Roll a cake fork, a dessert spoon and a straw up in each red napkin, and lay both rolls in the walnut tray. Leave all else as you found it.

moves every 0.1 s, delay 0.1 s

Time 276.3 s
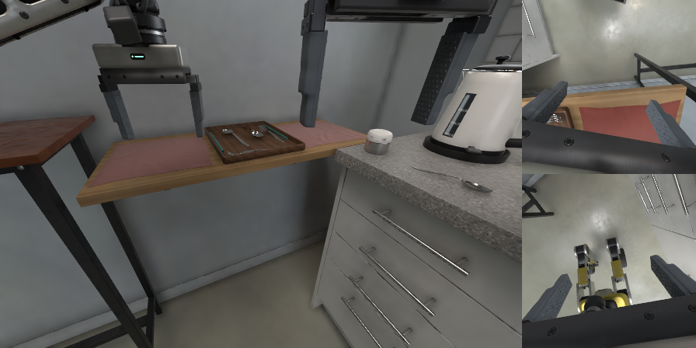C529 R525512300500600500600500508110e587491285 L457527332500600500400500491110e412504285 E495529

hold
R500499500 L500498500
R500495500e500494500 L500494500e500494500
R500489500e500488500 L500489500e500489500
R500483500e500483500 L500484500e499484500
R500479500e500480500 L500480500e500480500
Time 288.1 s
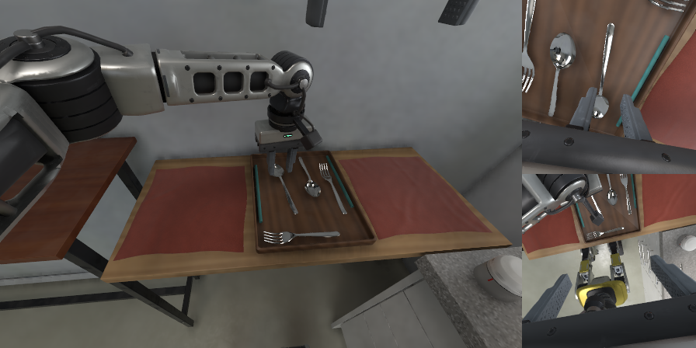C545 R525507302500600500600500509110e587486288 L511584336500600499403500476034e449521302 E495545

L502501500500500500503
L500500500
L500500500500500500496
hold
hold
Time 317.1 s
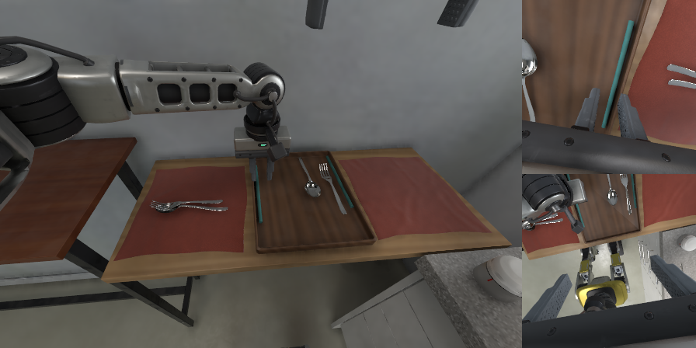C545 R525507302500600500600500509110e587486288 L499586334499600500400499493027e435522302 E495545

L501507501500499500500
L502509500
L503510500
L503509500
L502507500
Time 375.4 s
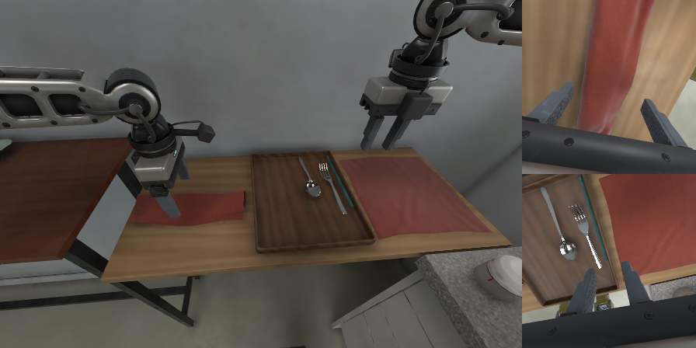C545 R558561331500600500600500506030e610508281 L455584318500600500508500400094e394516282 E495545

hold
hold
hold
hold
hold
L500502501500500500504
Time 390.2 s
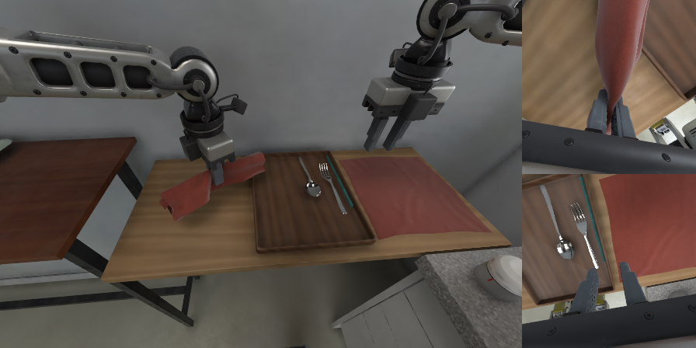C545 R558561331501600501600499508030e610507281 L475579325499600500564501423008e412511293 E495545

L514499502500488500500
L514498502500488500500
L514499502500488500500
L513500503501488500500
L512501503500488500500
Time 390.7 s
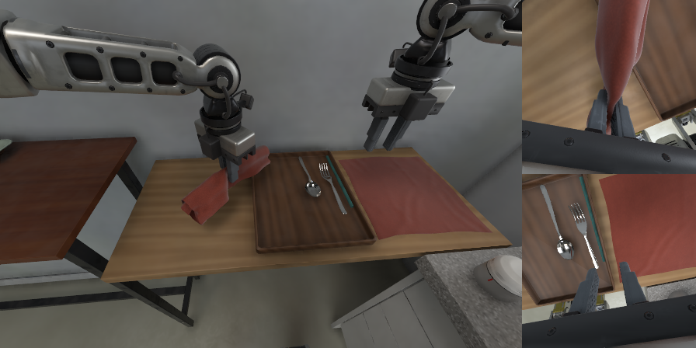C545 R558561331501600501600499508030e610507281 L483579326499600500580501440008e419511296 E495545

L512500503500488500500
L513501503500488500500
L513500502500488499500e513496503
L512500501500488499500
L512500501501488500500
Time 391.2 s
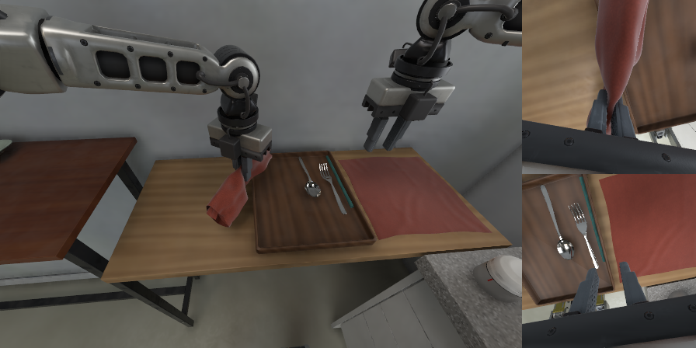C545 R558561331501600501600499508030e610507281 L490579328500600500591500460008e426510298 E495545

L512501501500488500500
L511501501500488500500
L511502501500488500500
L511502502500488500500
L511502503500488500500
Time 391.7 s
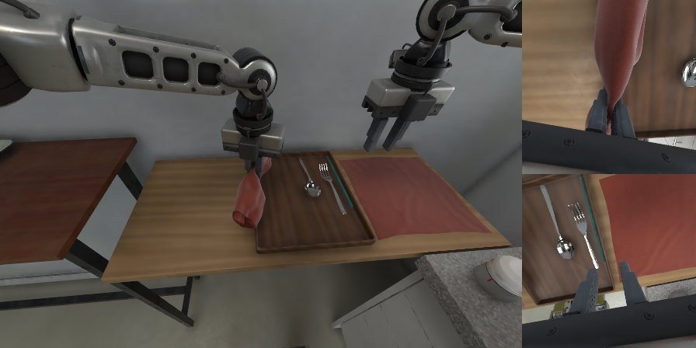C545 R558561331501600501600499508030e610507281 L496580329499600500598501482006e432510299 E495545

L511502502500488500500
L511502502500488500500
L511502502500489500500
L509502502500490500500
L506502501500493500500
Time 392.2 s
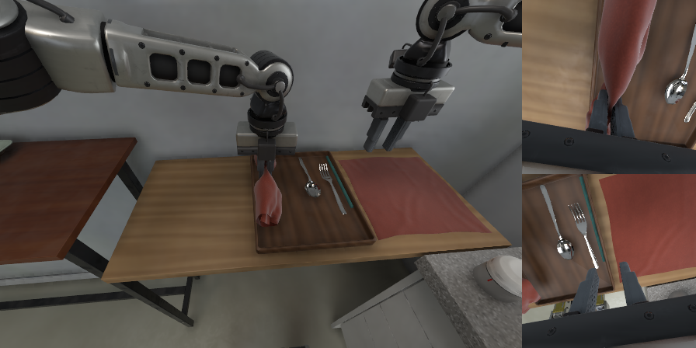C545 R558561331500600501600499508030e610507281 L502581330499600500600501503006e438511300 E495545

L504501500500495500500
L503500500
hold
L500500500
hold
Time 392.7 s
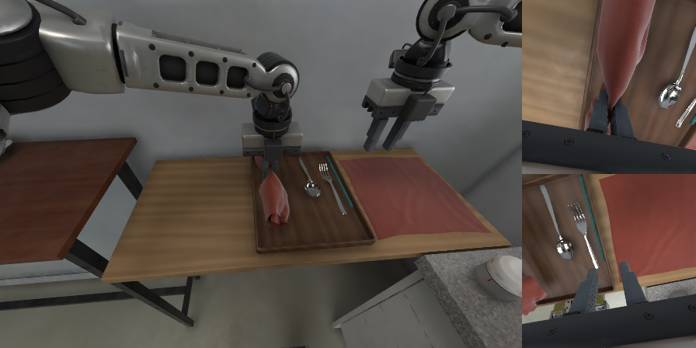C545 R558561331500600501600499508030e610507281 L503582330499600500600501508006e440511300 E495545

hold
hold
hold
hold
hold
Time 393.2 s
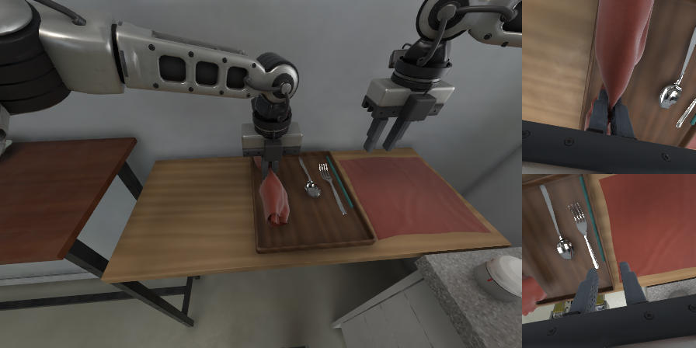C545 R558561331500600501600499508030e610507281 L503582330499600500600501508006e440511300 E495545

hold
hold
hold
hold
hold
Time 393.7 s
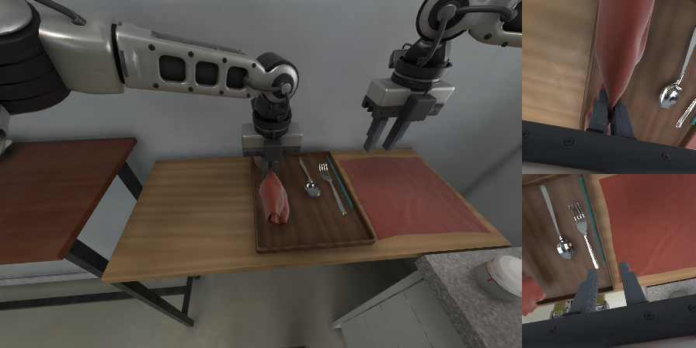C545 R558561331500600501600499508030e610507281 L503582330499600500600501508006e440511300 E495545

hold
hold
hold
hold
hold
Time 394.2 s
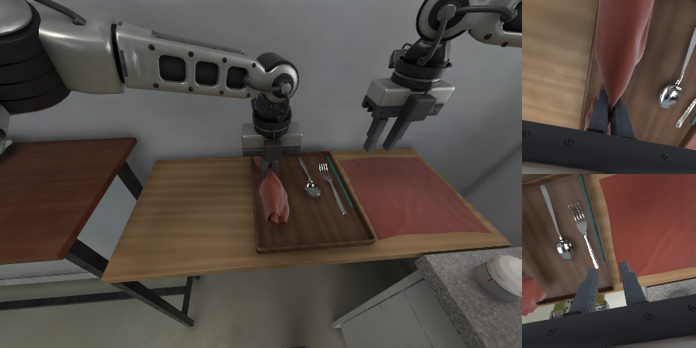C545 R558561331500600501600499508030e610507281 L503582330499600500600501508006e440511300 E495545

hold
hold
hold
hold
hold
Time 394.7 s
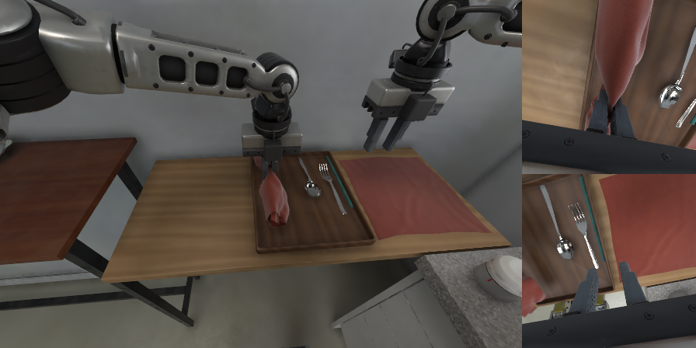C545 R558561331500600501600499508030e610507281 L503582330499600500600501508006e440511300 E495545

hold
hold
hold
hold
hold
hold
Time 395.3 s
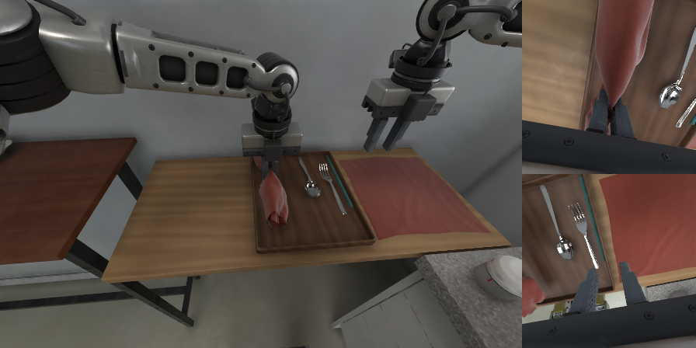C545 R558561331500600501600499508030e610507281 L503582330499600500600501508006e440511300 E495545

hold
hold
hold
hold
hold
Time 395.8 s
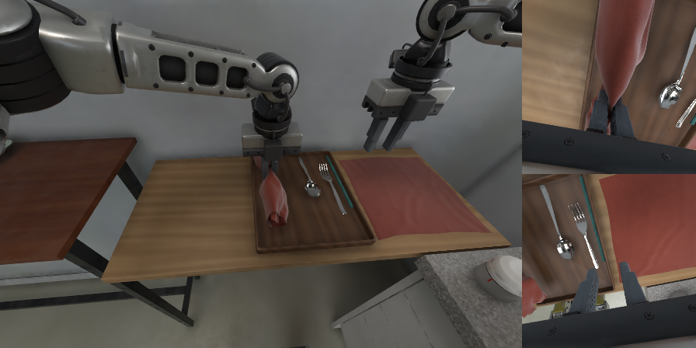C545 R558561331500600501600499508030e610507281 L503582330499600500600501508006e440511300 E495545

hold
hold
hold
hold
hold
hold
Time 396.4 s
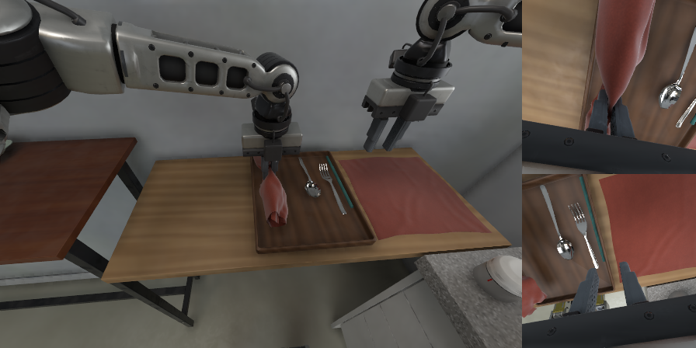C545 R558561331500600501600499508030e610507281 L503582330499600500600501508006e440511300 E495545

hold
hold
hold
hold
hold
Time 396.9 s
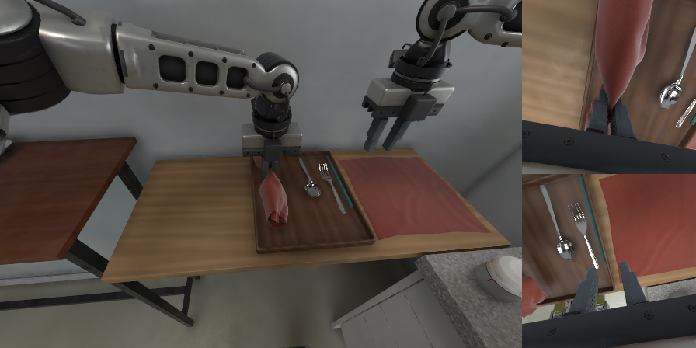C545 R558561331500600501600499508030e610507281 L503582330499600500600501508006e440511300 E495545

hold
hold
hold
hold
hold
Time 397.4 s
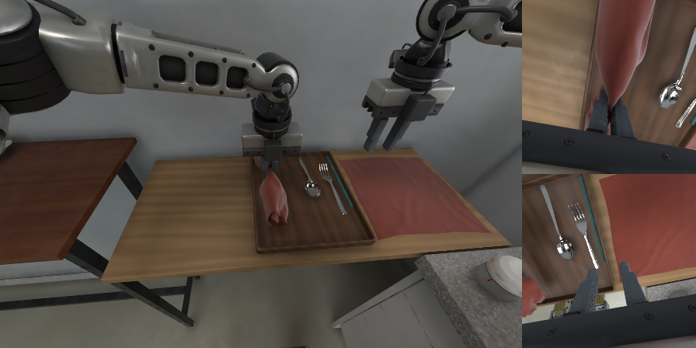C545 R558561331500600501600499508030e610507281 L503582330499600500600501508006e440511300 E495545

hold
hold
hold
hold
L500501499
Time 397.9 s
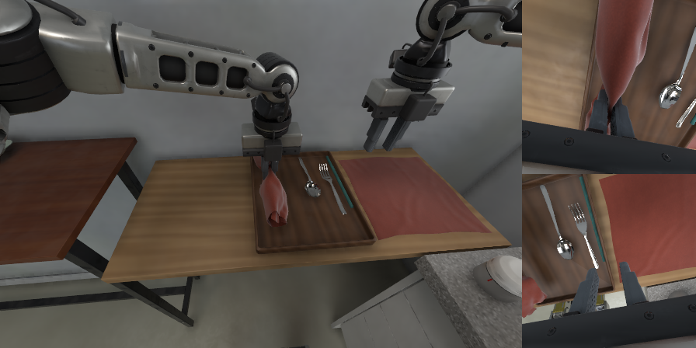C545 R558561331500600501600499508030e610507281 L503582330499600500600501508006e440511300 E495545

L500503499
L500505499
L500507498
L500508498
L500508498
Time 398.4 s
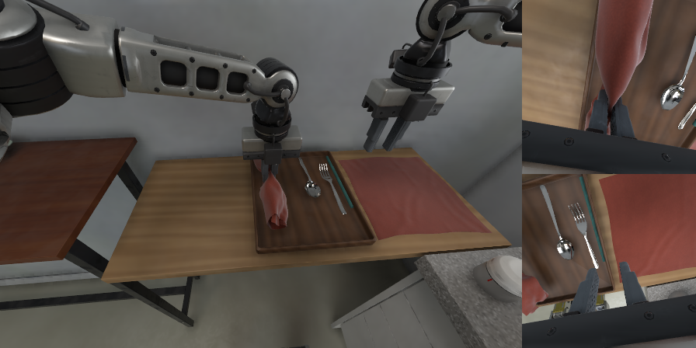C545 R558561331500600501600499508030e610507281 L503585329499600500600501508006e440512300 E495545

L500508499
L500508499500500499500
L500508499
L500507499
L502506500500500503500
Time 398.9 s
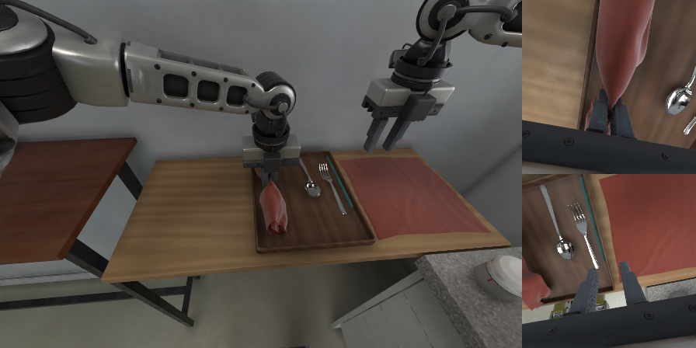C545 R558561331500600501600499508030e610507281 L503589328500600500600500508006e440514301 E495545

L503505500500500506500
L504505500500500507500
L505505500499499507500
L505504500499500507500
L505504500500500507500
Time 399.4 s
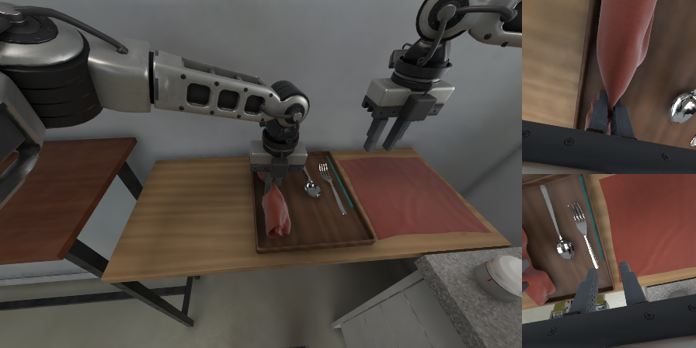C545 R558561331501600501600499508030e610507281 L505592329489599499599511508006e449516301 E495545

L505504500500500507500
L506504500499500508500
L506503501499500509500
L506502501500500509500
L505502501500500508500
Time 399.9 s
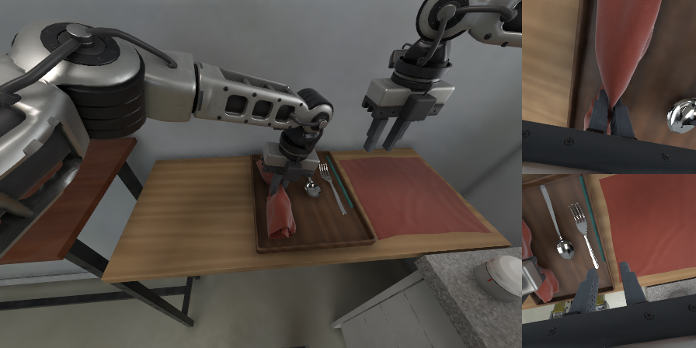C545 R558561331501600501600499508030e610507281 L508594329474597498596526508006e462519299 E495545

L505502501500500508500
L506502501500501508500e519520496
L505502500499500508500e516529497
L503502500499500506500e509529498
Re500500500 L501501500500500503500e504525499
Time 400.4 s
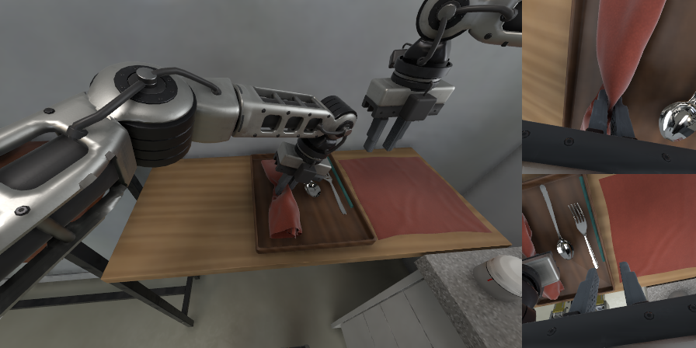C545 R558561331500600501600499508030e610507281 L511595329460592496591540507006e471530297 E495545

Le501516499
hold
hold
hold
hold
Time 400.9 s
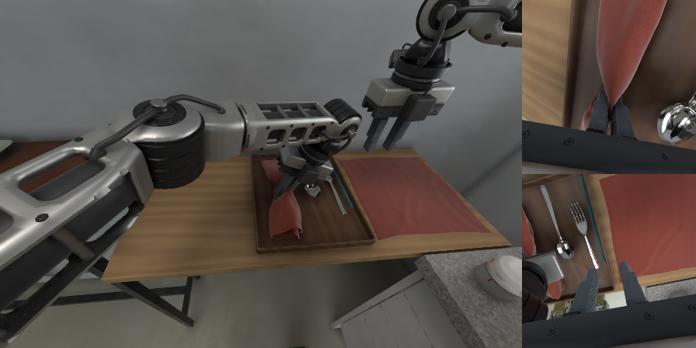C545 R558561331500600501600499508030e610507281 L511595329459591496591542507006e471534297 E495545

hold
L500501500500500498504
L500501500500500496500
L500500500501500495509
L501499500501500495500
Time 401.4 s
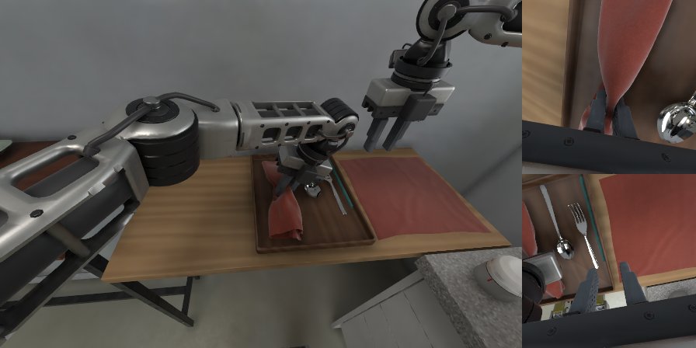C545 R558561331500600501600499508030e610507281 L511596329463593497593537507019e468533298 E495545

L502499500500500494510
L502500500500500494500
L502499500500500494510
L502498500500500494500
L502497501501500493506
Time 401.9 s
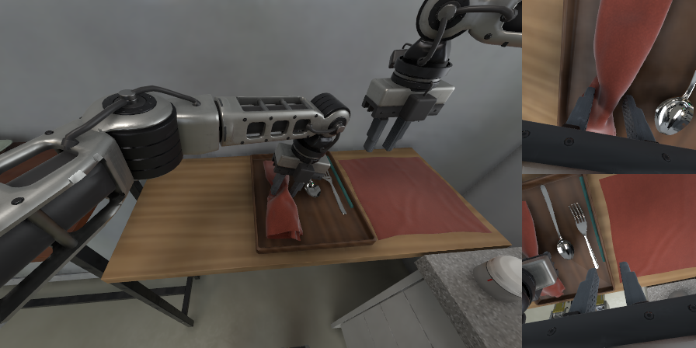C545 R558561331500600501600500508030e610507281 L512595329474596498596526508039e462533300 E495545

L501495500501500494500
L501493501500500494503
L501488501500500494500
L501483500501500494500e487495503
L501481500501500495500e490496502
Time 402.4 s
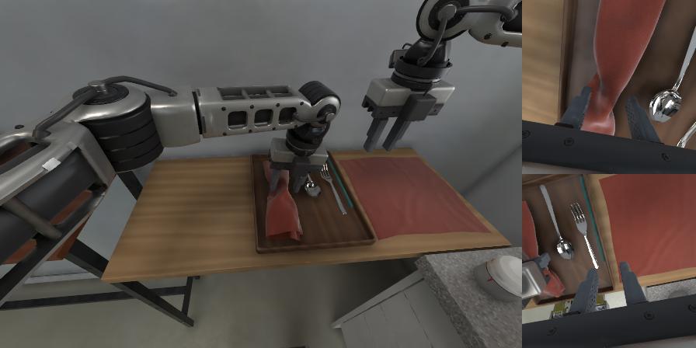C545 R558561331500600501600500508030e610507281 L513589329485599499599515508048e454531302 E495545

L501482500500500495500e490494501
L500484501500500496500e492493501
L498486500500500496505
L495486498500500497500
L493485497500500497497
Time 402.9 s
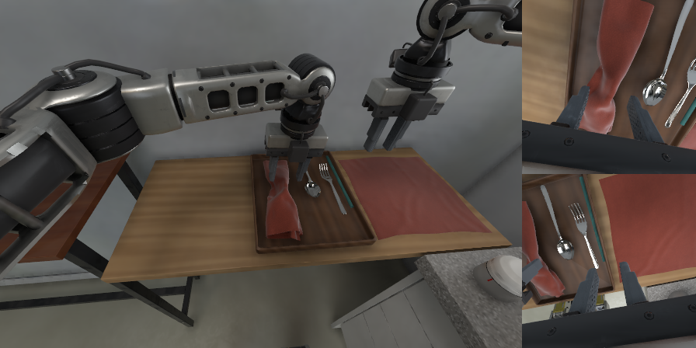C545 R558561331500600501600499508030e610507281 L512581329493600500599507508053e449527302 E495545

L493485496500500497500
L493485494500500497500
L492487494500500497500
L493489495500500497500
L494492496
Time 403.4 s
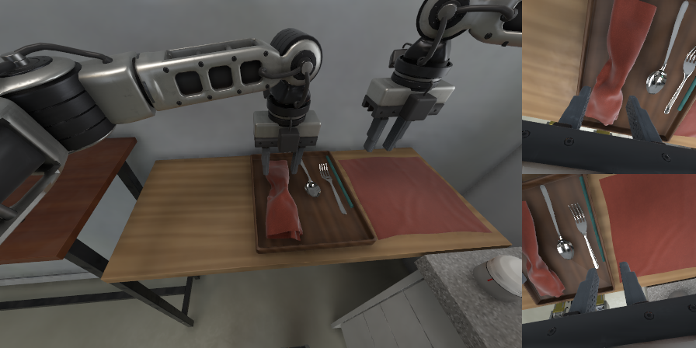C545 R558561331500600501600499508030e610507281 L508573327499600500600501508050e441524302 E495545

L496494497
hold
hold
hold
hold
R500501500e500496500 L500501500500500499500e499499500
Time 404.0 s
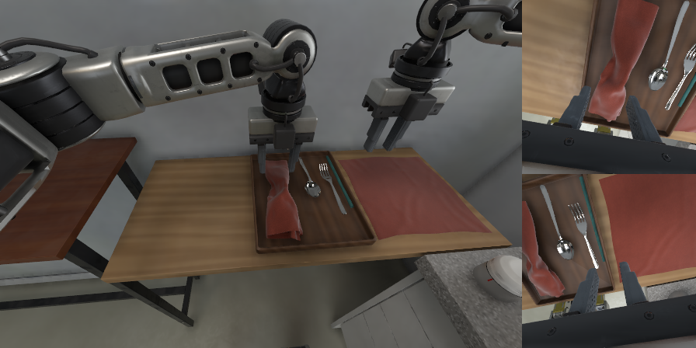C545 R558561331500600501600499508030e610507281 L507572326499600500600501508050e439524302 E495545

Re501493501 Le498496500
Re501490502 Le499494501
Re501489502 Le500493501
Re501489501 Le500492500
Re501489501 L500500500e500492500
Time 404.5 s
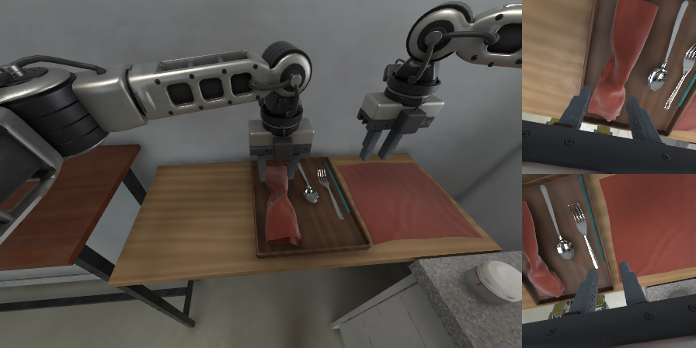C545 R558569331500600501600499508030e611510281 L507579326500600500600500508050e439528302 E495545

R500499500e500490501 Le500493500
Re500493501 L500499500e500495500
Le499498500
hold
hold
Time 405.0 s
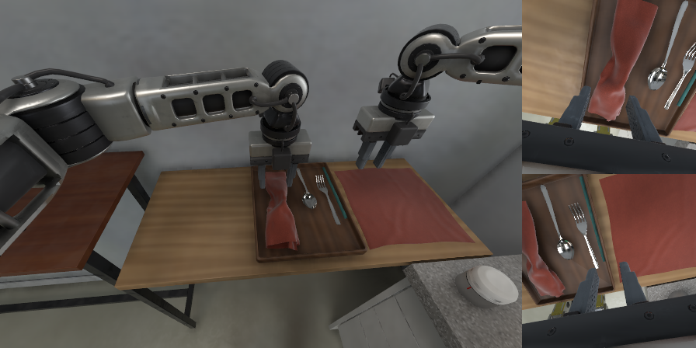C545 R558574331500600501600499508030e611511282 L507584326500600500600500508050e438530302 E495545

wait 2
R496503501500500500503 L497499500
R491508502499500500495 L494499499
R485514503 L490499498
R481518504500500501495 L486499498
R481523505 L483498497
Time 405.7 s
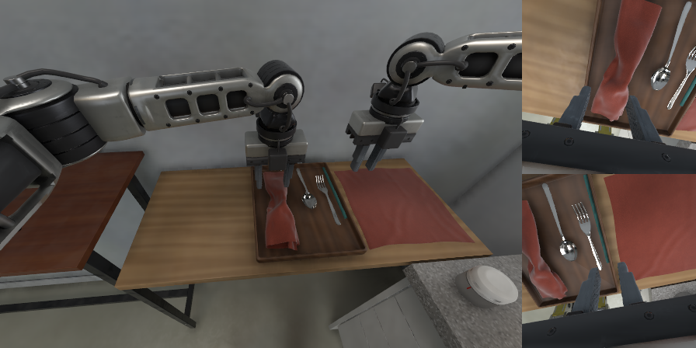C545 R554578332500600500600500508021e607512287 L504583325500600500600500508050e434530302 E495545

R483527505 L481497497
R487530503 L480498497
R491531502500500500497 L480498497
R495531502e491508510 L483498497
R497529502 L485498497
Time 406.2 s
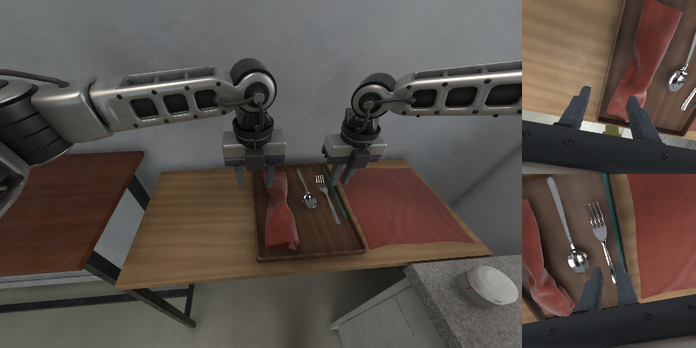C545 R546594334500600499600500508018e601517294 L493582323500600500600500508050e424530300 E495545

R499523502 L488499498
R499516501 L492499498
R500508500 L496500499
hold
L500500500
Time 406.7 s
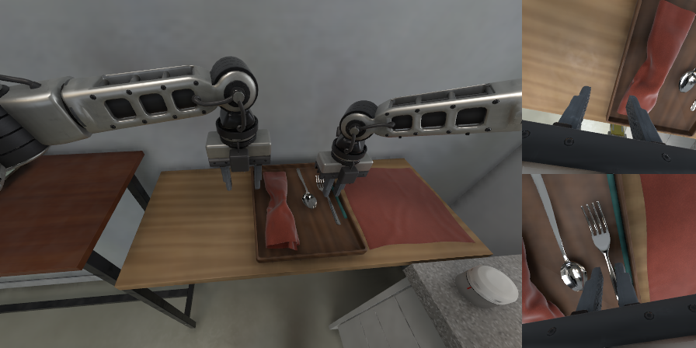C545 R546603334500600500600500508018e600519296 L489582323500600500600500508050e420530299 E495545

hold
R500501500
R500506501
R499511501
R499513501
R499512501
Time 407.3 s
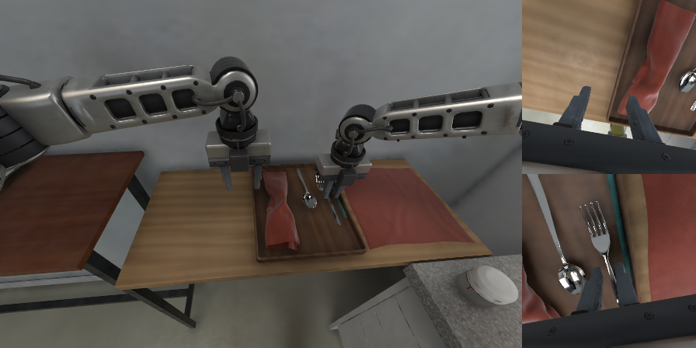C545 R545606335500600500600500508018e599521297 L489581322500600500600500508050e420530299 E495545

R499509500
R499506500
hold
R500501501
R500500501500500500494
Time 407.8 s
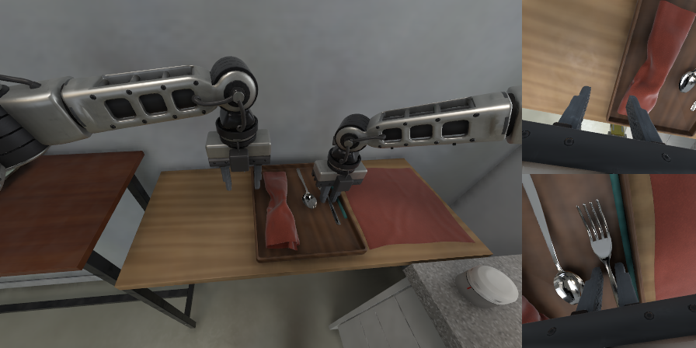C545 R545610335500600500600500508018e598523298 L489581322500600500600500508050e420530299 E495545

R500500500
R500500499500500500496
hold
R500500500500500500497
hold
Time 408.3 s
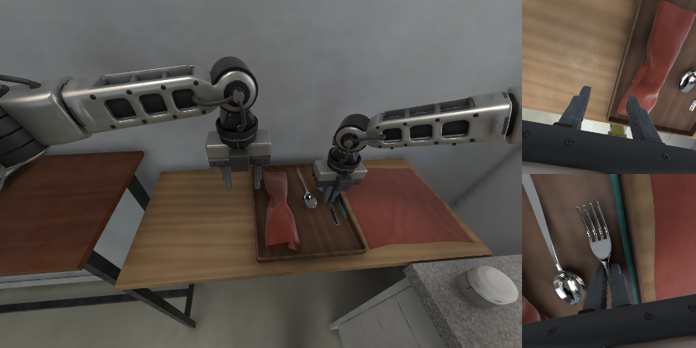C545 R545610335500600500600500508007e598523298 L489581322500600500600500508050e420530299 E495545

hold
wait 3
R501493500
R501486500
R502480500500502500500
R505478499500504500500
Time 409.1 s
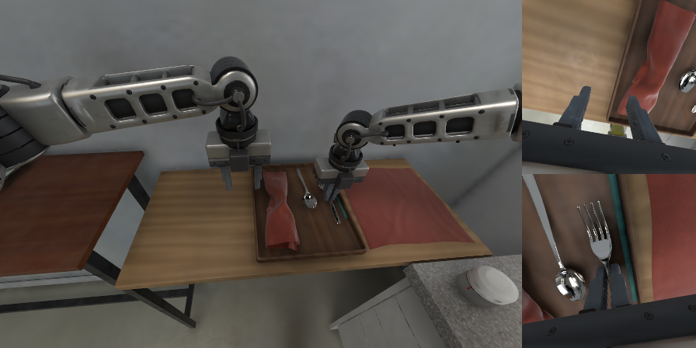C545 R545606335500600500600500508007e599521296 L489581322500600500600500508050e420530299 E495545

R513480499500509500500
R521484499500513500500
R526488499500515500500
R526492499500516500500e515496484
R523495500500515500500
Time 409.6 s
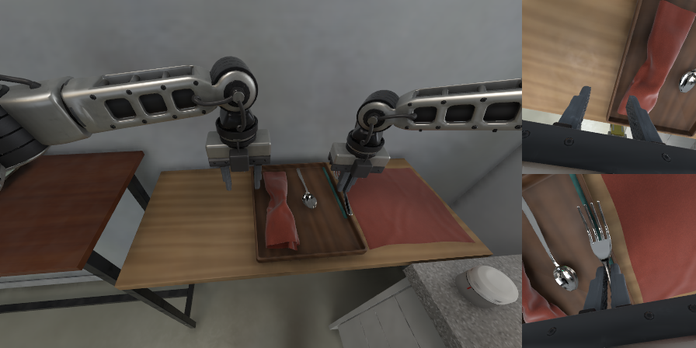C545 R555597334500600500599500486007e607518288 L489581322500600500600500508050e420530299 E495545

R519498499500515500500
R517500498500515500500
R516501497500515500500
R516500497500515500500
R515500498500516500500e509509490
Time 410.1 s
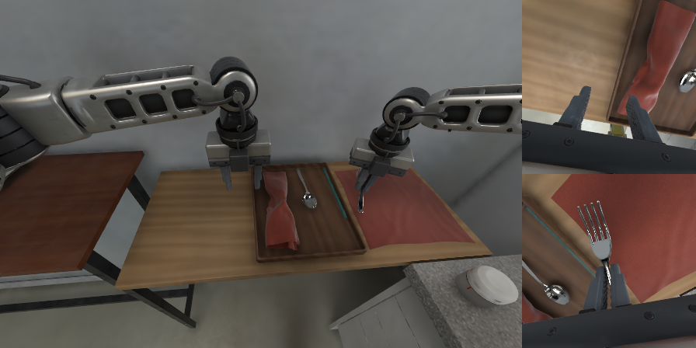C545 R565596333499600500591501459007e613519282 L489582322500600500600500508050e420530299 E495545

R514500498500516499500
R513501498500515500500
R512501499500515500500
R512501499500515500500
R512501498500515500500
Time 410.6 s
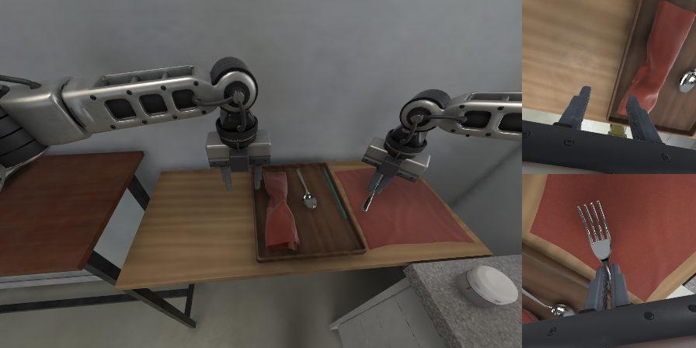C545 R573596332500600500575501434007e617522278 L489582322500600500600500508050e420530299 E495545

R513502498500515500500
R512502498500515500500
R511502498500515500500
R511502498500515500500
R512502499500515500500
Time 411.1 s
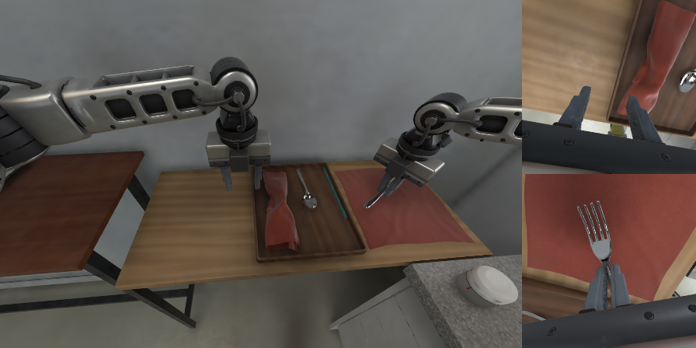C545 R579597331499600500553501415007e619524273 L489582322500600500600500508050e420530299 E495545

R513502498500515500500
R513503498500515500500
R514507498500516500500
R514511498500515500500
R513514497500514499500
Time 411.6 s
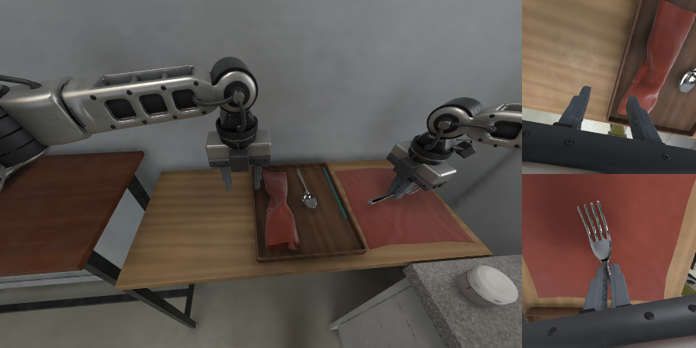C545 R586600330499600501526501403007e621526269 L489582322500600500600500508050e420530299 E495545

R511514497500512499500
R508511497500509500500
R506507498500506500500
R503503499500503500500
hold
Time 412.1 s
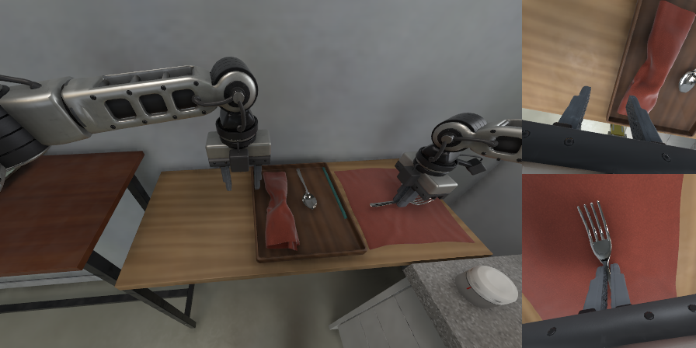C545 R591606329500600500508500400007e622527268 L489582322500600500600500508050e420530299 E495545

hold
R500504500
R499508500
R499508500
R499506500
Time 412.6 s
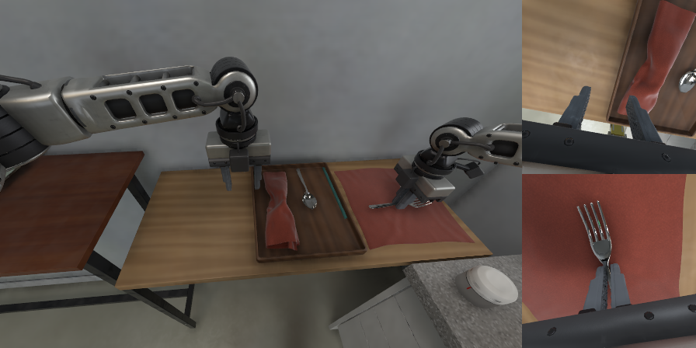C545 R591608329500600500508500400007e622528269 L489582322500600500600500508050e420530299 E495545

R500505501
R500504501500500500508
hold
hold
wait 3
R500494499
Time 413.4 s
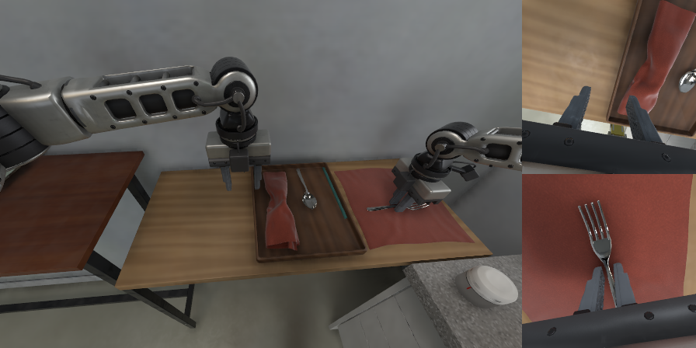C545 R591610329500600500508500400015e621528269 L489582322500600500600500508050e420530299 E495545

R499487498500501500505
R496482498500503500500
R494480499499506500500
R488479502500511500500
R481480504500514500500
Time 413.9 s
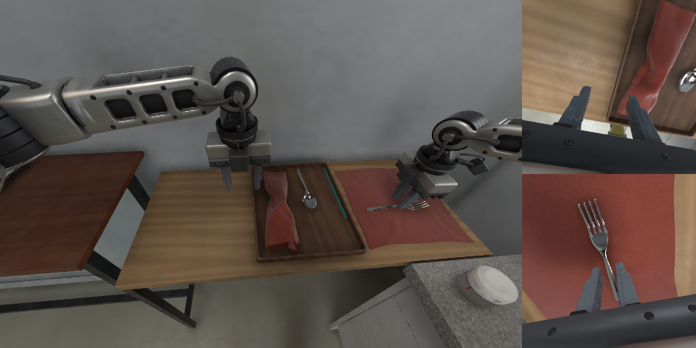C545 R589602329500600500501500400020e622527268 L489582322500600500600500508050e420530299 E495545

R477483506500515500500
R477487506500515500500
R478493505500515501506
R478498505500515501500
R478501505501515501497
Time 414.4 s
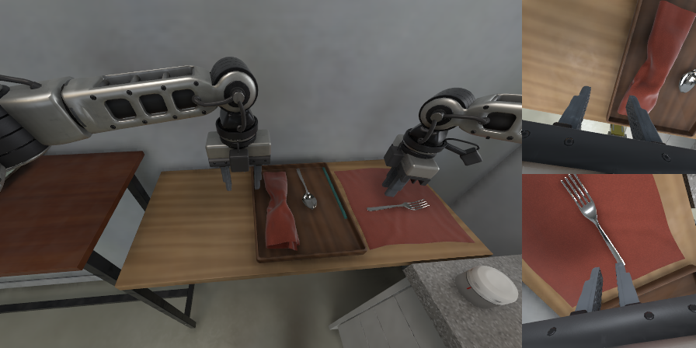C545 R577595332499600500473500404026e618524275 L489582322500600500600500508050e420530299 E495545

R479501505501515501500
R479500505501515501500
R479500505501515501500
R480500504501515501500e491495512
R481500504502515501500e490494512
